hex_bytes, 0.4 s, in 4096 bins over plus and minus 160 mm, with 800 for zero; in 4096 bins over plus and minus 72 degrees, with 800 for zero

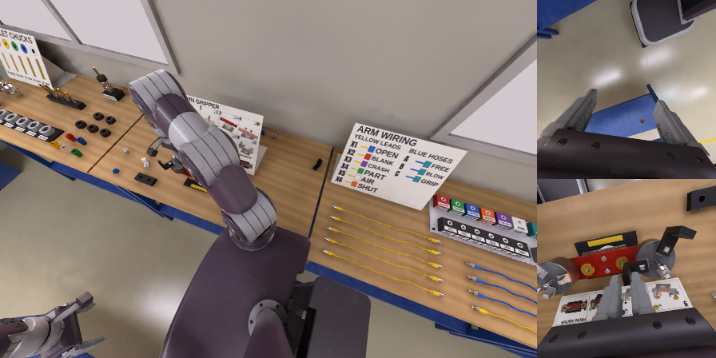R -359 679 488, 0 100 0, -93 0 36, 18. L -495 678 -88, 0 100 0, 60 0 -80, 89. Base. Head -69 61. Camera 859, 0 87 49, 100 0 0

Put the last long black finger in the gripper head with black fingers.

6CC57F6537FD80983497C8008008008008008000CD800800800800800
